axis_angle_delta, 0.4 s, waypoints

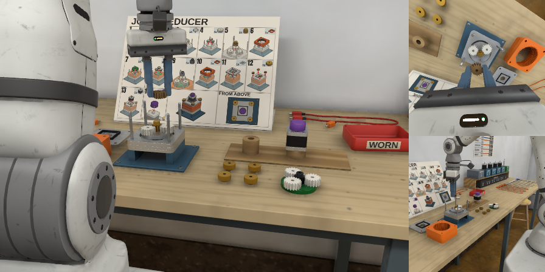R 521 47 140, 0 0 -100, -49 87 0, 25. Base. Camera -222 -220 334, 91 21 -35, 22 -97 -1

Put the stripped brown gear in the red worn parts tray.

position: 4.8 -14.8 0.9; rotation: -0.01 0.04 -1.00 7.2; gripper: 2.3
base: 0.0 0.0 0.0
